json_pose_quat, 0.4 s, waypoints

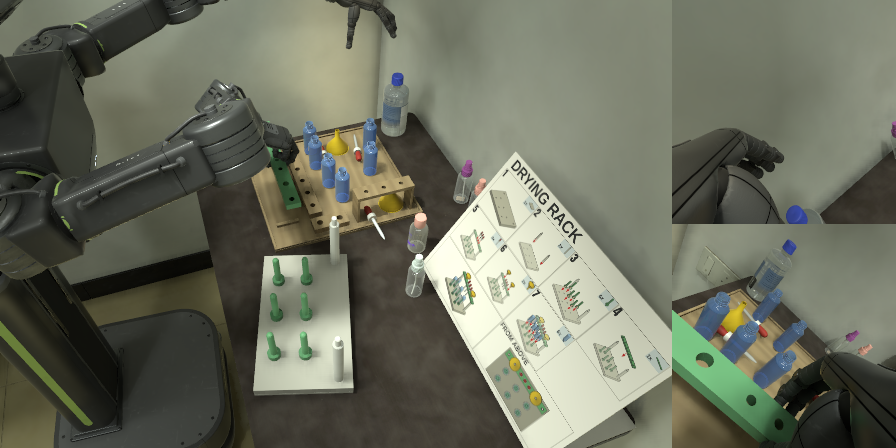R 462 98 122, 0 0 -100, 100 7 0, 25, tips 12 20 104, 19 57 105, 5 57 105, -9 35 47, -18 35 43. L 713 260 281, 14 -28 -95, -98 8 -17, 81, tips 13 10 103, 18 -89 104, 3 -90 105, -11 -90 102, -24 -88 86. Base. Camera 383 -762 875, 15 65 -75, 97 -24 -1
{"right": {"position": [0.462, 0.098, 0.122], "rotation": [0.001, -0.681, -0.732, 0.001], "gripper": 0.025, "thumb": [0.012, 0.020, 0.104], "index": [0.019, 0.057, 0.105], "middle": [0.005, 0.057, 0.105], "ring": [-0.009, 0.035, 0.047], "little": [-0.018, 0.035, 0.043]}, "left": {"position": [0.713, 0.260, 0.281], "rotation": [0.041, 0.662, -0.733, 0.151], "gripper": 0.081, "thumb": [0.013, 0.010, 0.103], "index": [0.018, -0.089, 0.104], "middle": [0.003, -0.090, 0.105], "ring": [-0.011, -0.090, 0.102], "little": [-0.024, -0.088, 0.086]}, "base": [0.000, 0.000, 0.000]}

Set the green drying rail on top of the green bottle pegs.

{"right": {"position": [0.466, 0.068, 0.148], "rotation": [0.000, -0.688, -0.726, 0.002], "gripper": 0.010, "thumb": [0.014, 0.040, 0.098], "index": [0.019, 0.046, 0.102], "middle": [0.004, 0.047, 0.101]}, "left": {"position": [0.712, 0.260, 0.281]}}
